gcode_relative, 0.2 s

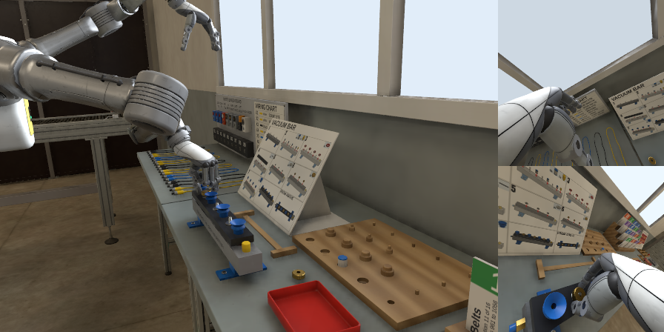R 519 -308 93, 0 0 -100, 48 -88 0, 13, tips 15 32 135, 17 74 136, 7 47 80, -11 43 71. L 674 -29 506, 0 0 -100, -100 0 0, 104, tips 9 10 133, 25 -112 135, 6 -113 135, -11 -113 131. Camera 85 -1242 415, 51 82 -24, 84 -54 -5

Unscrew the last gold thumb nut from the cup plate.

T1 G91 G1 X0.0 Y0.0 Z0.0 A0.0 B0.0 C6.8 S0.0
T1 M100 (thumb) 1.0 15.4 -4.4
T1 M100 (index) 2.4 -15.5 -5.0
T1 M100 (middle) 0.1 0.0 -4.1
T1 M100 (ring) 0.5 0.0 -2.7
